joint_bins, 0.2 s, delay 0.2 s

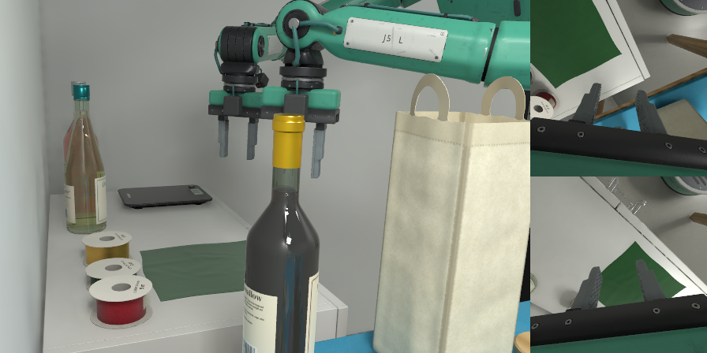R joints 60 25 -76 80 62 -85 2, 635 -121 177, 1 -1 -100, -78 63 -1, 46. L joints 48 24 -56 84 50 -97 98, 629 141 196, 1 0 -100, -78 62 -1, 46. Torso joints 848. Camera 964 812 341, -38 -90 -21, -92 38 4

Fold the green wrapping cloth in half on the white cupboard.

123 121 122 117 123 140 101 54 120 120 130 114 118 137 150 54 128
